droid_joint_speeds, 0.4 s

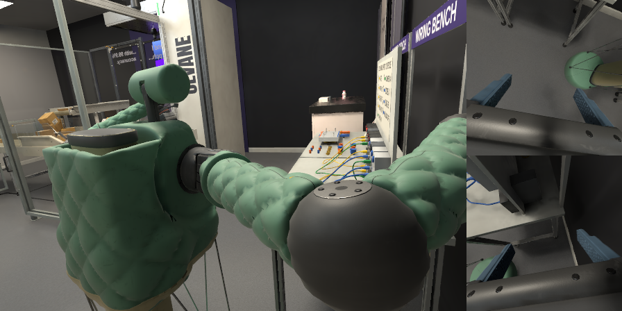R joints 78 131 -75 122 113 -58 -23, 364 -753 1065, 56 12 -82, 20 -98 0, 110. L joints 136 91 -109 124 119 -92 -33, 516 459 1166, 13 -40 -91, -95 -31 0, 110. Torso joints 596. Base. Camera -476 -734 1374, 76 60 -24, 60 -79 -10

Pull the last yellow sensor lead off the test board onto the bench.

[0.00, 0.00, 0.00, 0.00, 0.00, 0.00, 0.00, 0.00, 0.00, 0.00, 0.00, 0.00, 0.00, 0.00, 0.00, 0.00, 0.000, -0.017, -0.050, 0.083]
